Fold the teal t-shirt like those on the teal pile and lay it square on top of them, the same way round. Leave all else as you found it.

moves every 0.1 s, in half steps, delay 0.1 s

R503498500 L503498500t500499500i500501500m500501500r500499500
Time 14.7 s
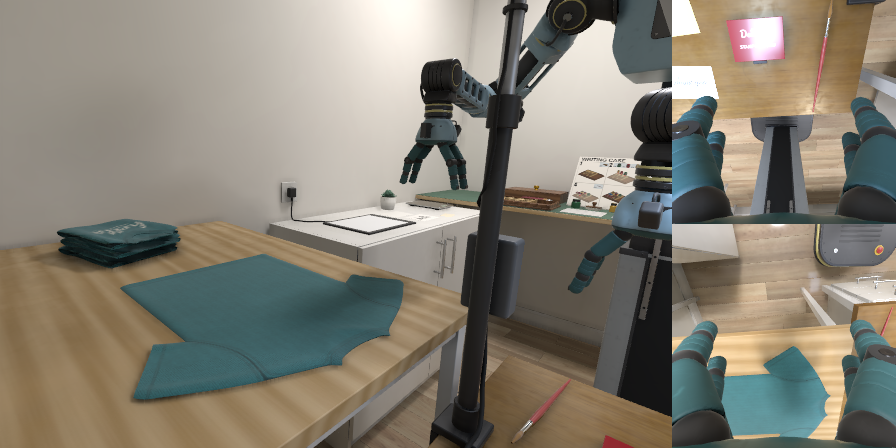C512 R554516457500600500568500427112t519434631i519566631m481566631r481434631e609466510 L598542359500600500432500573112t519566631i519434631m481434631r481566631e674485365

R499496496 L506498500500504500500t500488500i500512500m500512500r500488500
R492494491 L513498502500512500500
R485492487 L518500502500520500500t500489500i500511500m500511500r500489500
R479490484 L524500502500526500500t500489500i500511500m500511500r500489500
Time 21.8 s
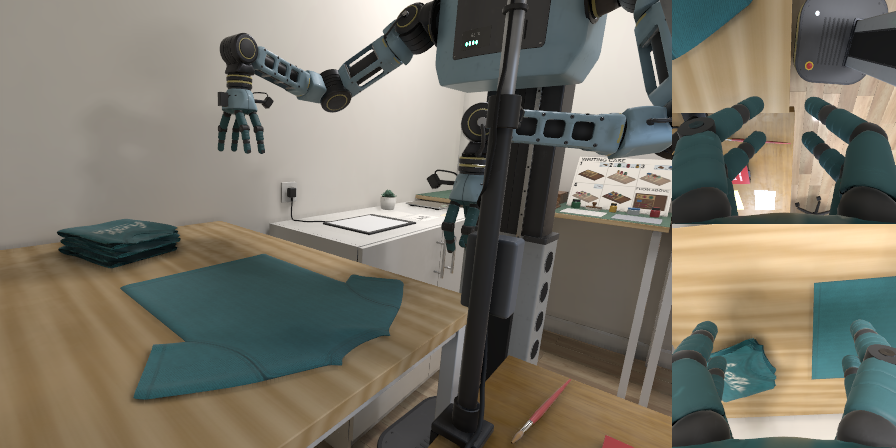C512 R441502481500600500569500427112t519434631i519566631m481566631r481434631e496460533 L562542417500600500568499573034t519525631i519475631m481475631r481526631e636486397

B502494500
B502493500
B502492500
B501491500
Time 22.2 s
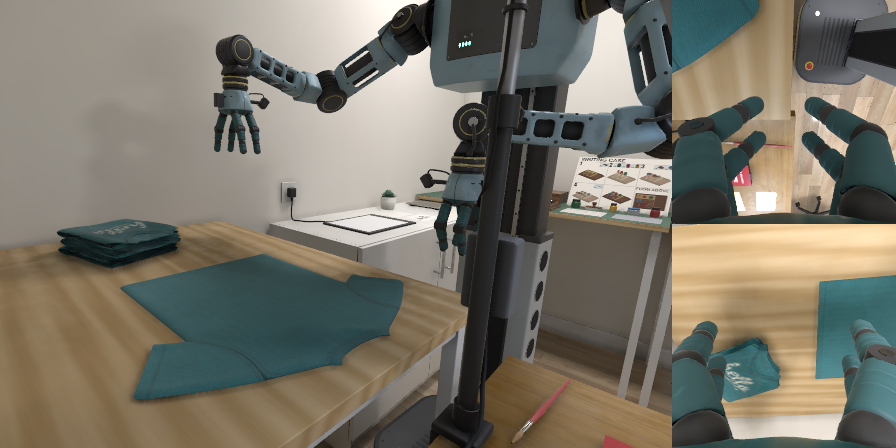C512 R438502483500600500569500427112t519434631i519566631m481566631r481434631e493460534 L560542419501600500568499573034t519525631i519475631m481475631r481526631e633486398

B502490500
B502490500
B502490500
B502490500
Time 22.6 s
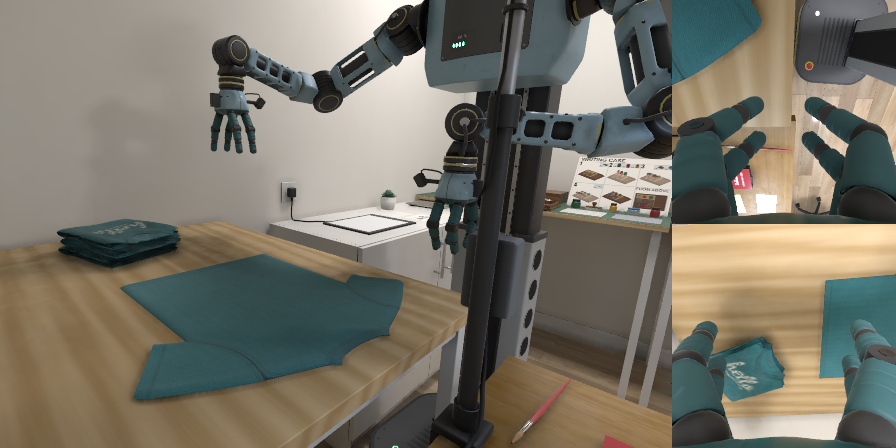C512 R435502485500600500569500427112t519434631i519566631m481566631r481434631e490460536 L556542422500600500568499573034t519525631i519475631m481475631r481526631e630486401

B502489500
B502489500
B502489500
B502489500
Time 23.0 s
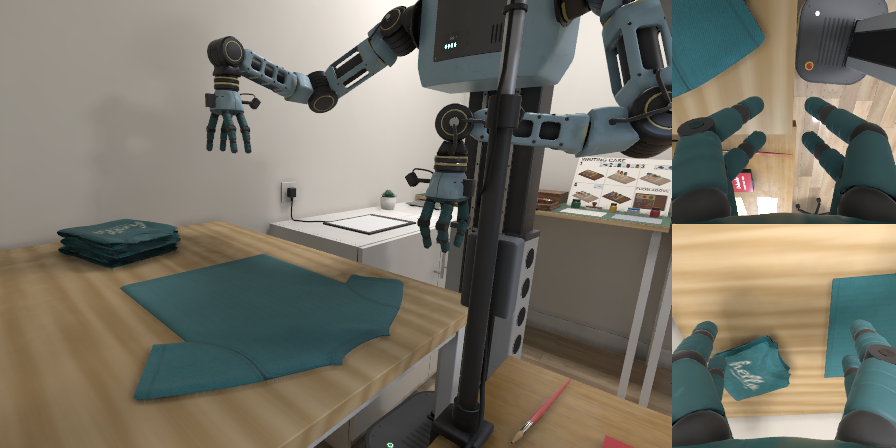C512 R431502487500600500569500427112t519434631i519566631m481566631r481434631e486460539 L553542424500600500568499573034t519525631i519475631m481475631r481526631e627486404

B502489500
B502489500
B502490500
B502491500
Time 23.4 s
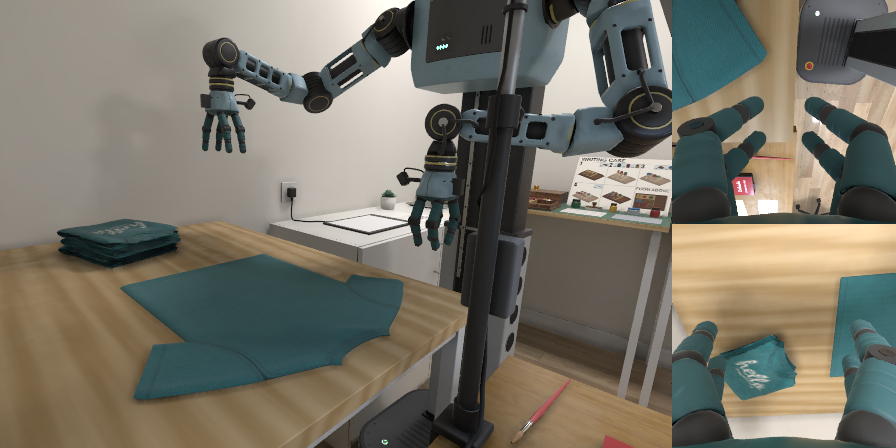C512 R427502491500600500569500427112t519434631i519566631m481566631r481434631e482460542 L549542427501600500568499573034t519525631i519475631m481475631r481526631e622486407

B502491500
B501492500
B501493500
B501493500
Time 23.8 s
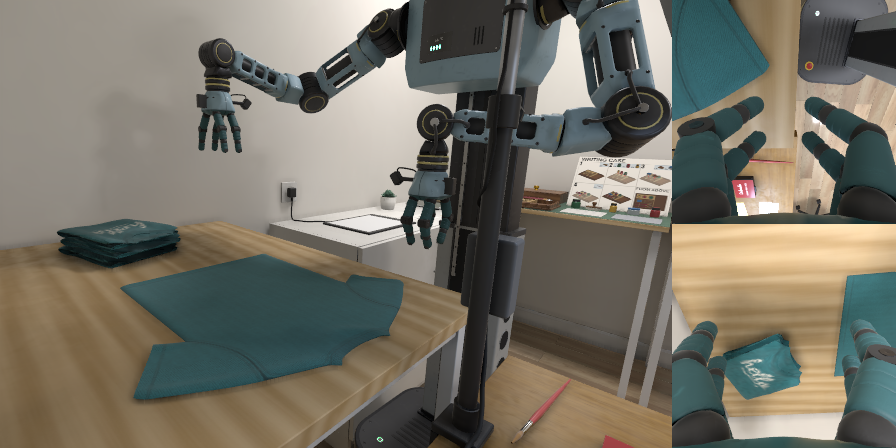C512 R424502493500600500569500427112t519434631i519566631m481566631r481434631e479460544 L546542429501600500568499573034t519525631i519475631m481475631r481526631e619486409

B501494500
B501495500
R503498500 B501496500
hold
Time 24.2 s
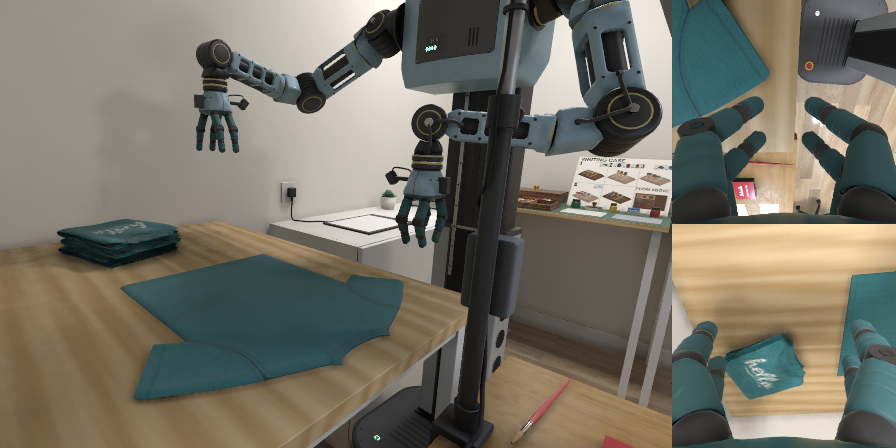C512 R422502494500600500569500427112t519434631i519566631m481566631r481434631e478460546 L544542431501600500568499573034t519525631i519475631m481475631r481526631e618486410

hold
B500499500
hold
hold
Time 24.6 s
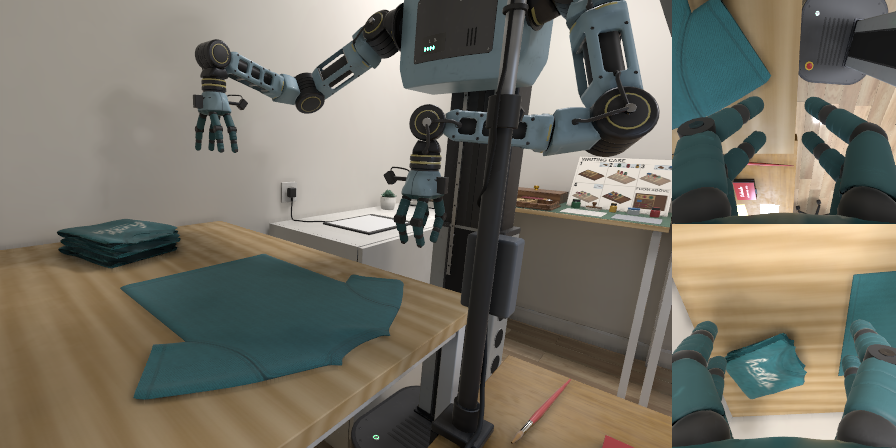C512 R422502494500600500569500427112t519434631i519566631m481566631r481434631e477460546 L543542431500600500568499573034t519525631i519475631m481475631r481526631e617486410

B500499500
B501498500
B501497500
B501496500
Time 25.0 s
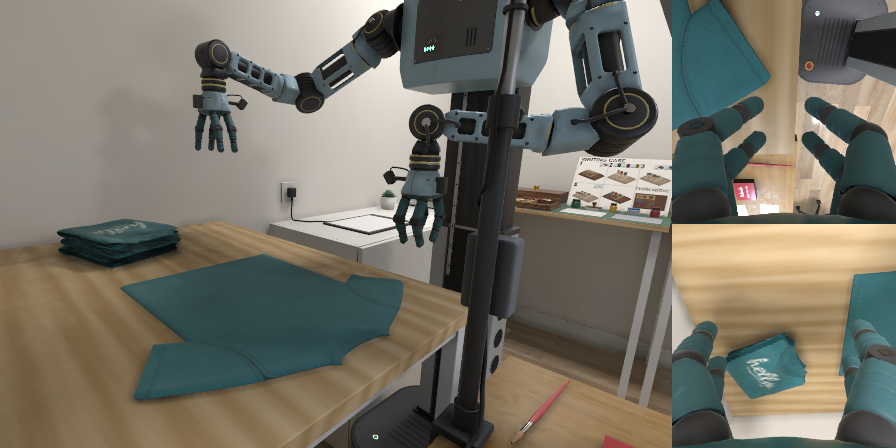C512 R421502495500600500569500427112t519434631i519566631m481566631r481434631e477460546 L543542431501600500568499573034t519525631i519475631m481475631r481526631e617486411

B501496500
B501496500
B501495500
B501495500
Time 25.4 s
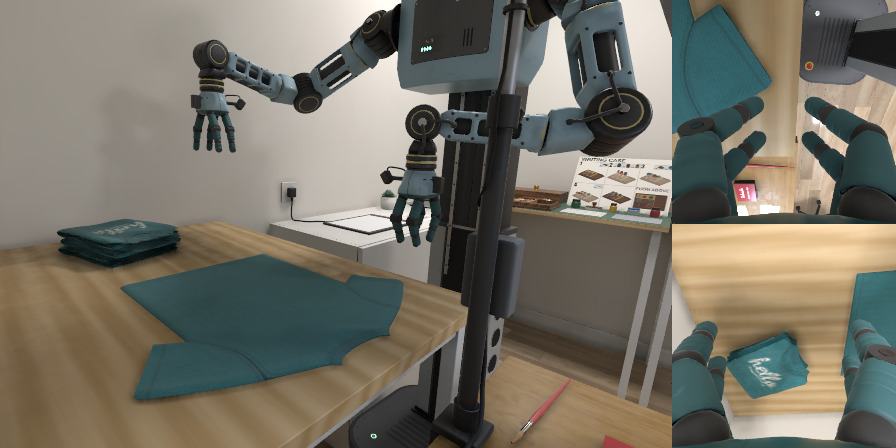C512 R420502496500600500569500427112t519434631i519566631m481566631r481434631e475460547 L541542432501600500568499573034t519525631i519475631m481475631r481526631e615486412

B501495500
B501495500
B501494500
B501494500
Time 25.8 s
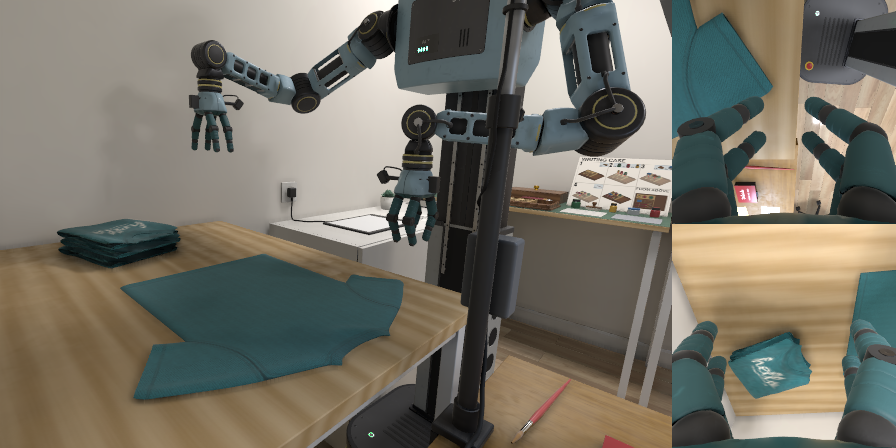C512 R418502497500600500569500427112t519434631i519566631m481566631r481434631e473460549 L539542434501600500568499573034t519525631i519475631m481475631r481526631e613486413

B500501500
B499507500
B498511500
hold
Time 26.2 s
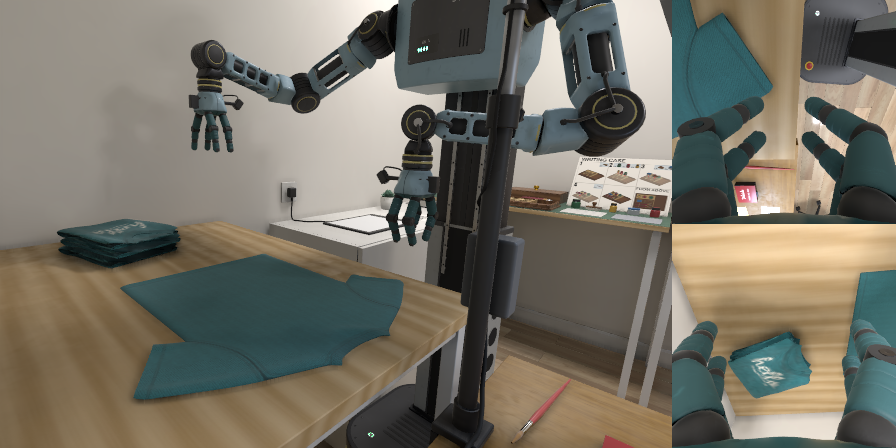C512 R419502497500600500569500427112t519434631i519566631m481566631r481434631e475460547 L540542433501600500568499573034t519525631i519475631m481475631r481526631e615486412

hold
hold
hold
hold
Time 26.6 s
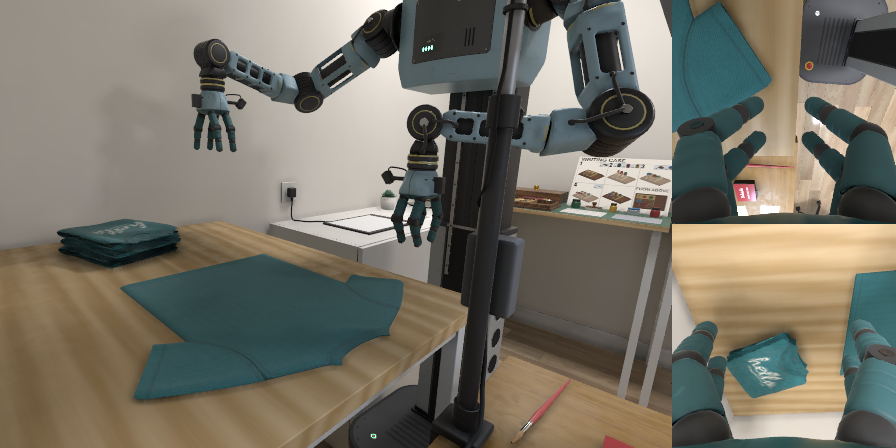C512 R420502495500600500569500427112t519434631i519566631m481566631r481434631e475460547 L542542432500600500568499573034t519525631i519475631m481475631r481526631e615486411

hold
hold
hold
hold
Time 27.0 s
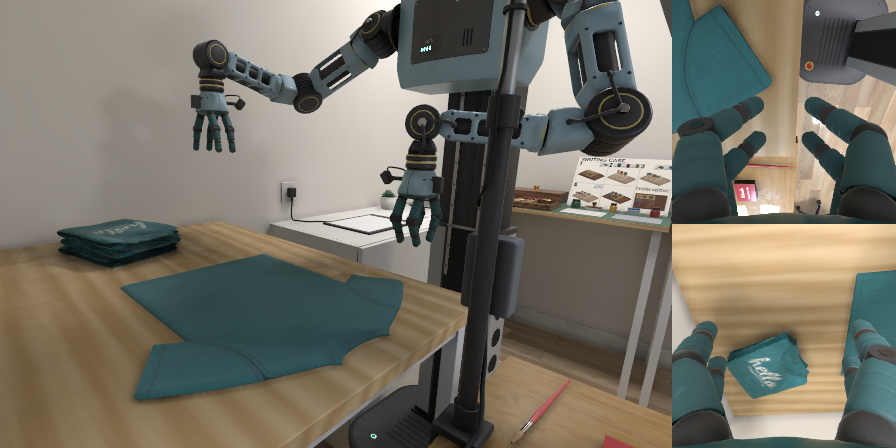C512 R420502495500600500569500427112t519434631i519566631m481566631r481434631e475460547 L542542432501600500568499573034t519525631i519475631m481475631r481526631e616486411

hold
hold
hold
hold
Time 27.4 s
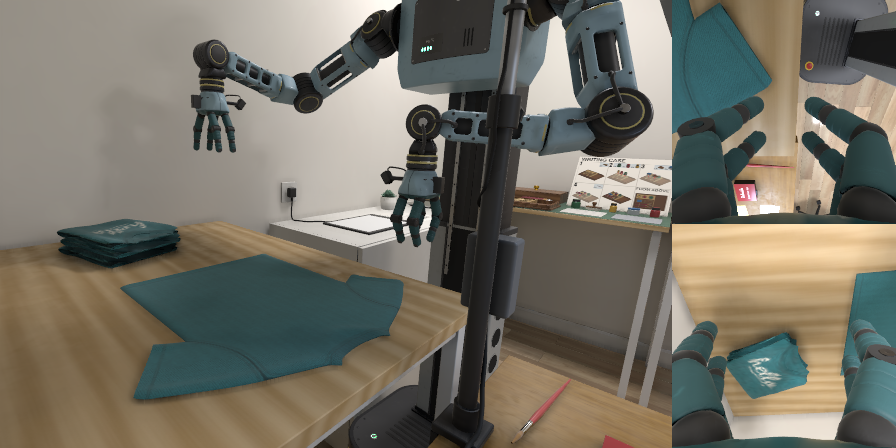C512 R420502495500600500569500427112t519434631i519566631m481566631r481434631e475460547 L542542432501600500568499573034t519525631i519475631m481475631r481526631e616486411

hold
hold
B500501500
B499503500
B499505500
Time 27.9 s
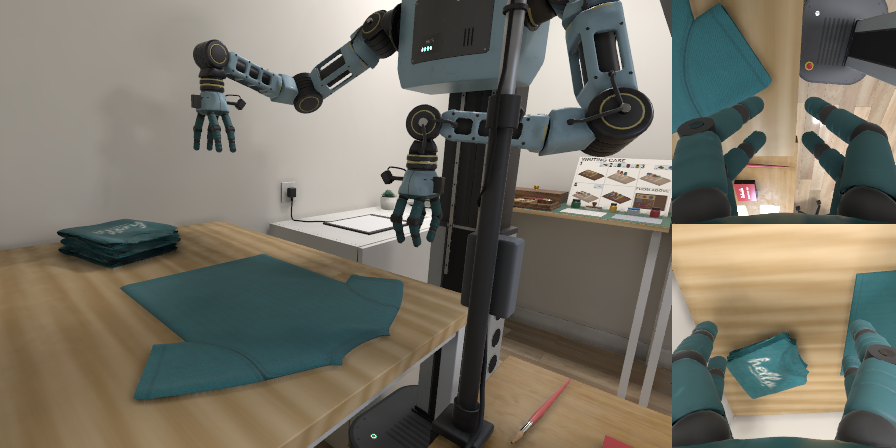C512 R420502495500600500569500427112t519434631i519566631m481566631r481434631e475460547 L542542432501600500568499573034t519525631i519475631m481475631r481526631e616486411

B499505500
B500500500
R503500500
R498506504e499506499 Le497506500
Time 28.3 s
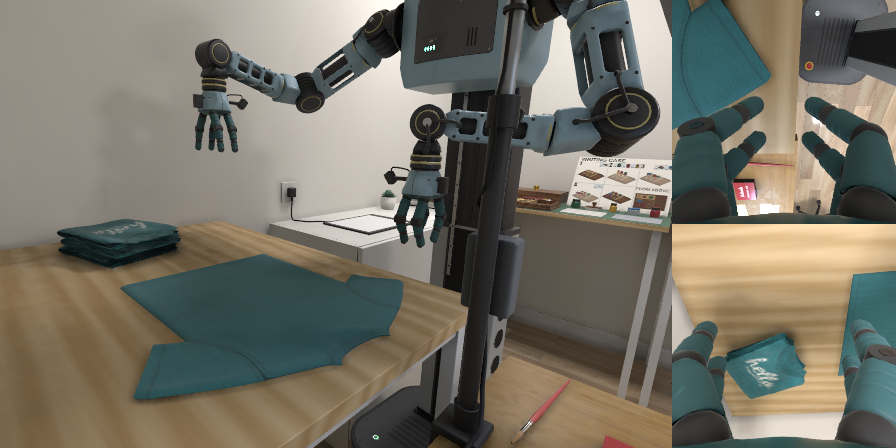C512 R422502494500600500569501427112t519434631i519566631m481566631r481434631e476460546 L543542431500600501568499573034t519525631i519475631m481475631r481526631e616486411

R498514504e499512499 L498498504e499512499
R503518500e499520499 Le497520497
R506522497e499528499 Le497526494
R506528497e500534497 Le495532494
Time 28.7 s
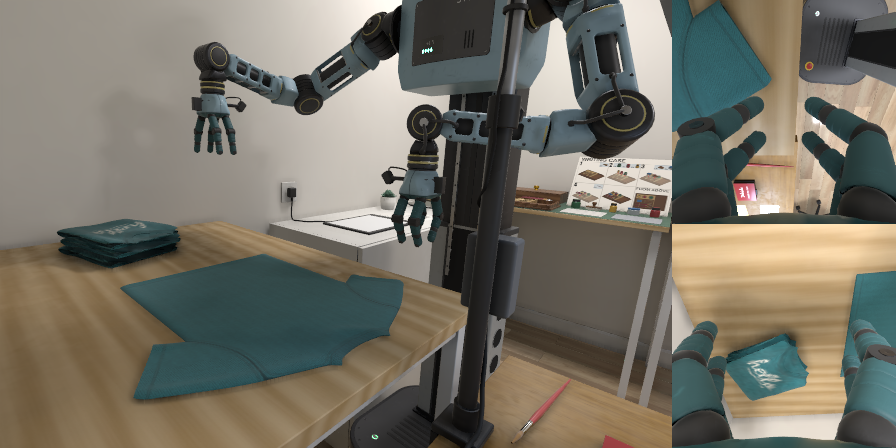C512 R421504495500600500569500427112t519434631i519566631m481566631r481434631e476462546 L542542432501600500568499573034t519525631i519475631m481475631r481526631e616487411

R503536500e500540497 L501498499e493538496
R501544501e500546497 Le492542494
R501550501e499550499 L501498501e492548494
R503552500e499554499 Le489552494
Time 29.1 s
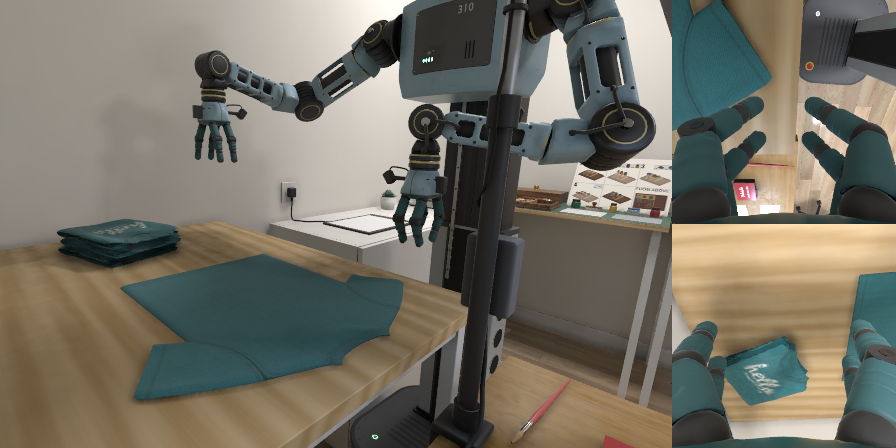C512 R421509495500600500569500427112t519434631i519566631m481566631r481434631e476467546 L543542431500600500568500573034t519525631i519475631m481475631r481526631e616492410

R504554499e499556499 Le489556494
R504556499e499558499 Le485556495
R504558499e499558499 Le482556495
R503558500e501560499 Le480556496
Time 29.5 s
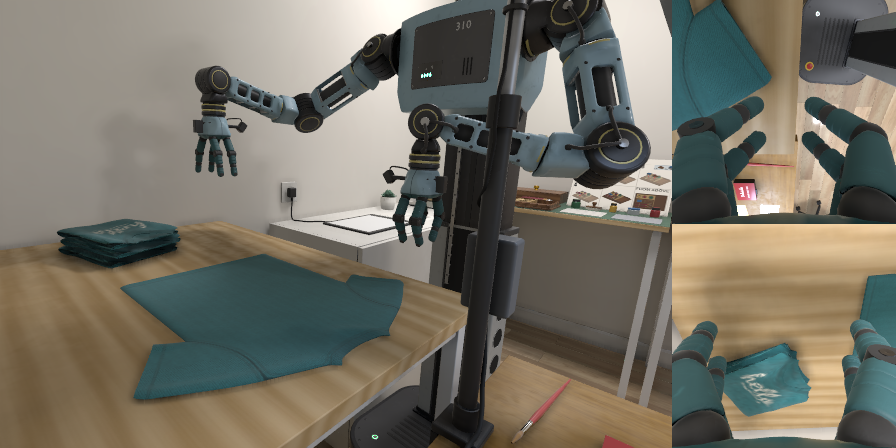C512 R421518495500600500569500427112t519434631i519566631m481566631r481434631e476476546 L543542431500600500568500573034t519525631i519475631m481475631r481526631e615501409

R504558502e501558499 Le480556496
R504556502e501558499 Le479554495
R503552500e499556499 Le474546481
R503548500e499556499 Le470536462
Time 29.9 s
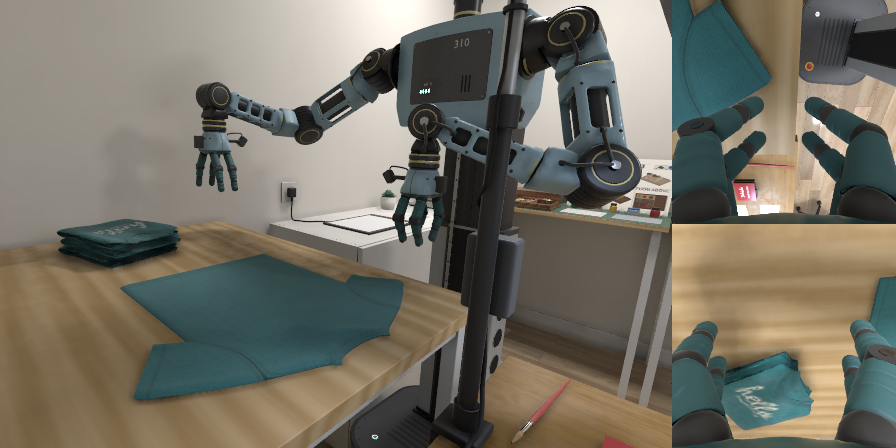C512 R421529495500600500569500427112t519434631i519566631m481566631r481434631e476487546 L543542431500600500568500573034t519525631i519475631m481475631r481526631e611511407

R503544500e497550497 L503502500e469522449
R503540500e499544499 Le471512448
R503534500e499536499 Le475506455
R503528500e499530499 Le481504465
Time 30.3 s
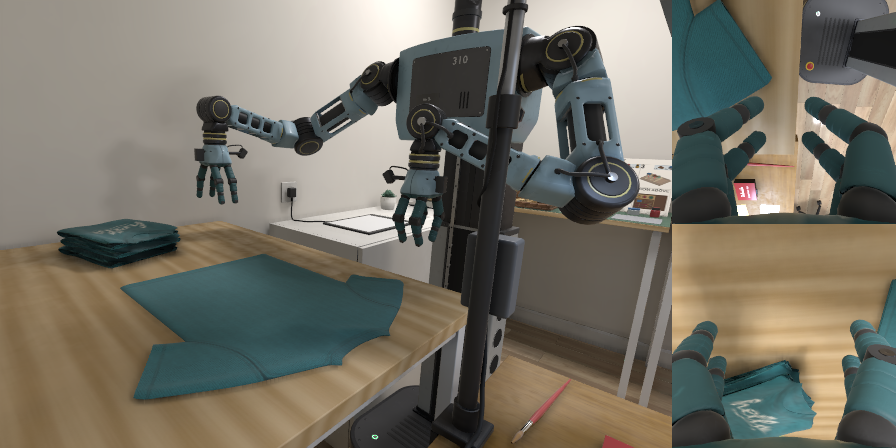C512 R421535495500600500569500427112t519434631i519566631m481566631r481434631e476493546 L543542431500600500568500573035t519525631i519475631m481475631r481526631e608514402

R503520500e500522497 L503502500
R503514500e500516497
hold
hold
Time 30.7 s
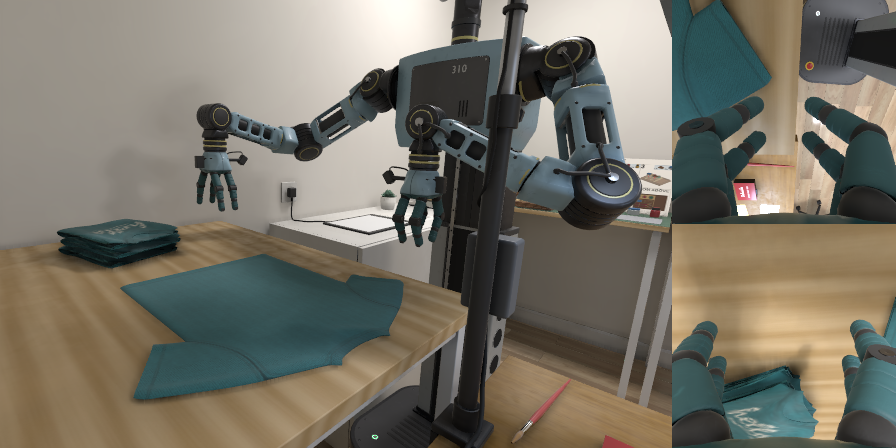C512 R421539495500600500569500427112t519434631i519566631m481566631r481434631e476497546 L543542431500600500568500573035t519525631i519475631m481475631r481526631e605515397

hold
hold
R509502495500508500500t500509500i500491500m500491500r500509500 L500502500500498500500t500502500i500498500m500498500r500502500e496492490
R516504488500514500500t500512500i500488500m500488500r500512500 L496506498500494500500e493488487
R522508482500522500500t500511500i500489500m500489500r500511500 L493508496500492500500e491486484
